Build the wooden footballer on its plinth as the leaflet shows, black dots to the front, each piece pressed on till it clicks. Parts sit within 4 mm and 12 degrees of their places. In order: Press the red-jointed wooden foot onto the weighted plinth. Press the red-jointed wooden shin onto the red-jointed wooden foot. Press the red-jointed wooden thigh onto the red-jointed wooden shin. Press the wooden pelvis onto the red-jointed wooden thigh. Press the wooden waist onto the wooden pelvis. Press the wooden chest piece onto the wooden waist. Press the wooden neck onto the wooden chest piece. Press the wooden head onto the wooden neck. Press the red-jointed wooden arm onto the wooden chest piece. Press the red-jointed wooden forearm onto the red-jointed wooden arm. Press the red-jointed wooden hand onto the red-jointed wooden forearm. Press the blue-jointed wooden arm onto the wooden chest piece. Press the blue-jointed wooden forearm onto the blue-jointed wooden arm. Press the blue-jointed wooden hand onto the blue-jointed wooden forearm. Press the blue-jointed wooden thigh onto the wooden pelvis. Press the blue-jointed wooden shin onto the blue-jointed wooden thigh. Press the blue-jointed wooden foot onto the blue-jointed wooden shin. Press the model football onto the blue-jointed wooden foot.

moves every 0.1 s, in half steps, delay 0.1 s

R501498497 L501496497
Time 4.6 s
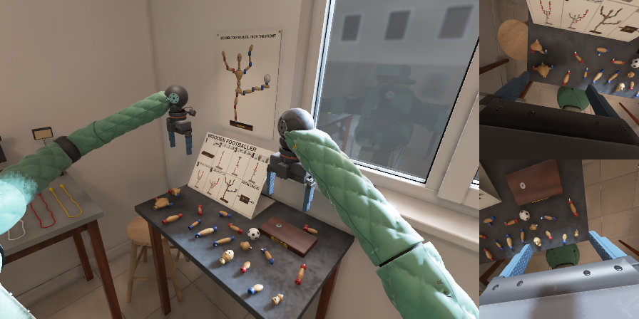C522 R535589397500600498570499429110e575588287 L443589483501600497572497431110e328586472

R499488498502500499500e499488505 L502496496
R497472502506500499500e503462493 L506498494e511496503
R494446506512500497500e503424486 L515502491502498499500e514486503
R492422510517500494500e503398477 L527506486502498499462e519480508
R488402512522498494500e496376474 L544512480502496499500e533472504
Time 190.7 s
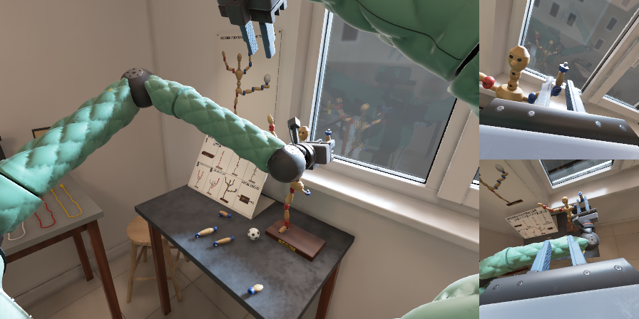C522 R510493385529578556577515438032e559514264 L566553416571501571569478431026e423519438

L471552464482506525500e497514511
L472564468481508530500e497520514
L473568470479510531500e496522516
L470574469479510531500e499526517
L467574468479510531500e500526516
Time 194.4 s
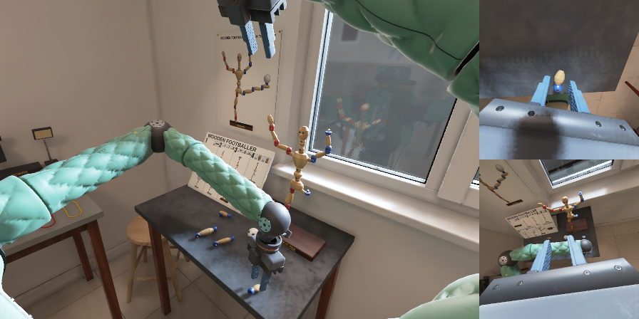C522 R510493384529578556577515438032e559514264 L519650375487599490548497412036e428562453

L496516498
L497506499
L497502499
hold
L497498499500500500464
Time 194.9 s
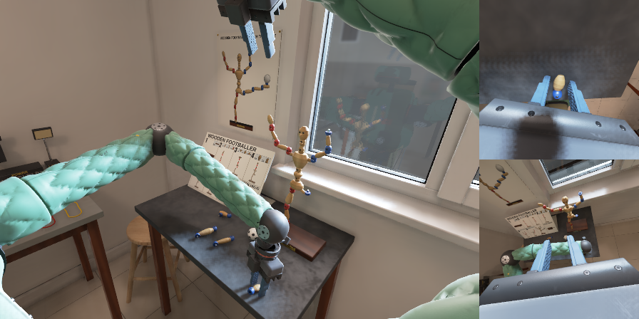C522 R510493384530578556577515438032e559514264 L519655374487599490548497412036e429565453

hold
hold
hold
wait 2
L498492501
L498486501
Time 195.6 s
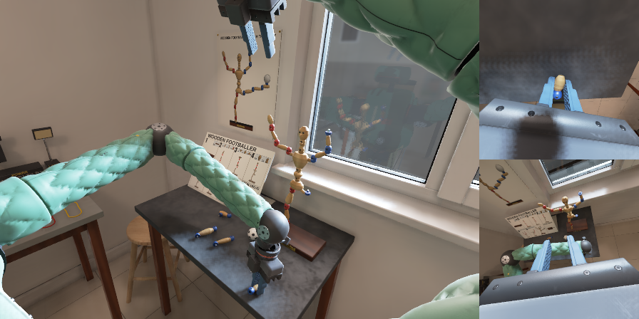C522 R510493384529578556577515438032e559514264 L518655374487599490548498412019e429565453

L499474503502500499500
L502462503504502495500
L509448511510502489500
L520438521517500485500e498454492
L527430530524500481500e499442487
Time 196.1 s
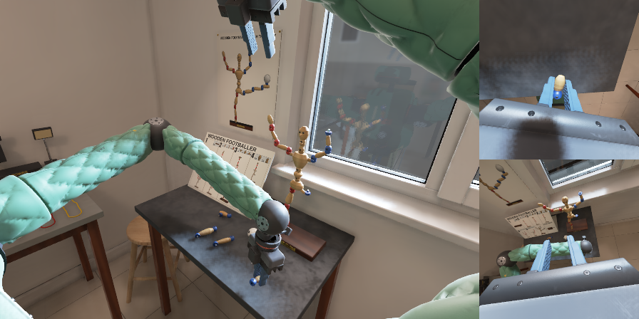C522 R510493384529578556577515438032e559514264 L520646376492600495547499412019e427560453

L533426536529502478500e500434481
L539422537530502475500e499436479
L541414538530502475500e498440480
L540408539531502474500e497440479
L540406539530502473500e495436475
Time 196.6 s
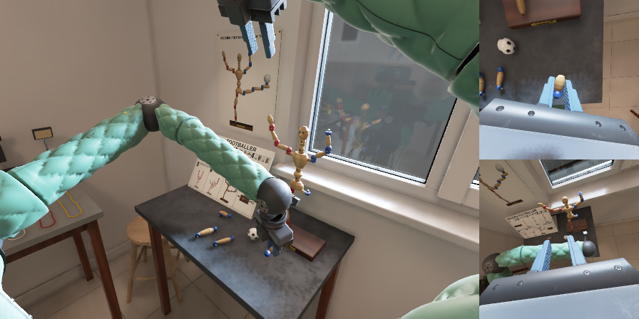C522 R510493384529578556577515438032e559514264 L531625386514597521547512413019e426542448

L540410539530502473500
L543408540531502474500
L543408540530502475500
L543402537531502474500e498452473
L540400536531502474500e499452471
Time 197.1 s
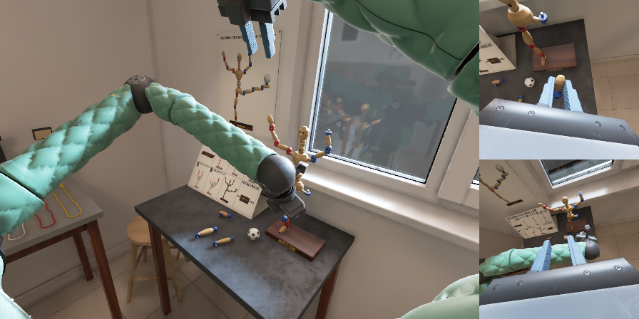C522 R510493384529578556577515438032e559514264 L544600397536582545550524417019e423525442

L538398533531502474500e498458473
L537398534530502473500e499462475
L536400532530502473500e500466477
L536396532531502474500e503470475
L536396530530500475500e506474475
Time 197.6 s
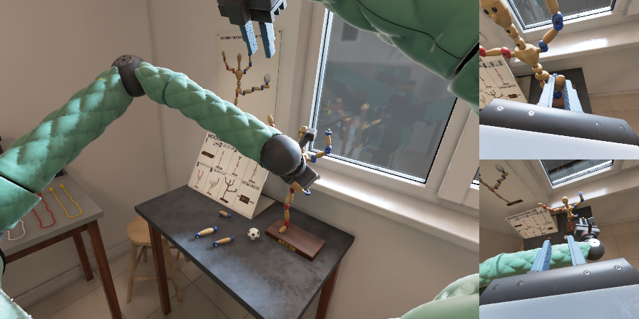C522 R510493384530578556577515438032e559513264 L555573406554555564556533424019e420511434

L535394531530502473500e504476476
L529398529531502474500e504478479
L526400528531502474500e507484480
L528404527530502475500e510488482
L527418526526502477500e514494485
